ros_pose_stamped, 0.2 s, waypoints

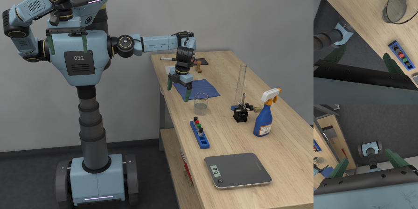R 421 12 572, 0 0 -100, 0 -100 0, 110. L 304 471 286, -9 -10 -99, 83 54 -13, 110. Camera 1503 196 951, -85 12 -51, 14 99 0
right_pose: {position: {x: 0.4213, y: 0.0116, z: 0.5721}, orientation: {x: 1.000, y: 0.000, z: 0.001, w: 0.000}}
right_gripper: {position: 0.1100}
left_pose: {position: {x: 0.3037, y: 0.4712, z: 0.2860}, orientation: {x: -0.476, y: -0.877, z: 0.066, w: 0.017}}
left_gripper: {position: 0.1100}

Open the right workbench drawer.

right_pose: {position: {x: 0.4218, y: 0.0112, z: 0.5722}, orientation: {x: 1.000, y: 0.000, z: 0.000, w: 0.000}}
left_pose: {position: {x: 0.3188, y: 0.4498, z: 0.2509}, orientation: {x: -0.606, y: -0.793, z: 0.056, w: 0.029}}
